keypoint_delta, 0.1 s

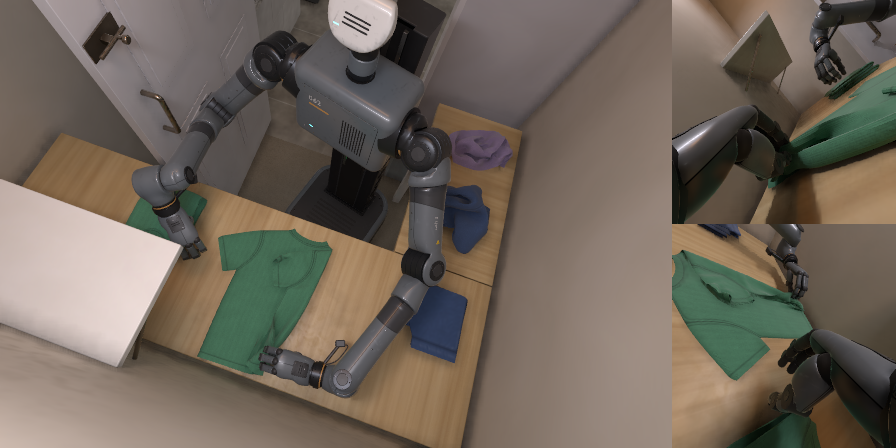R -315 1009 295, -1 100 0, 44 0 -90, 40, tips 17 18 124, 26 75 124, 6 75 125, -15 76 121. L -94 1051 -9, -65 75 15, 73 66 -18, 0, tips 17 -44 120, 24 -57 124, 6 -57 124, -13 -54 121. Base. Camera 1887, 8 94 33, 100 -8 0

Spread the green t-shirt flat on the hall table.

R500500500502500496498500504t500499500i500499500m500500500r500500500 L508493496504503498504504498t504477488i499518493m500508497r500500500 B500500500
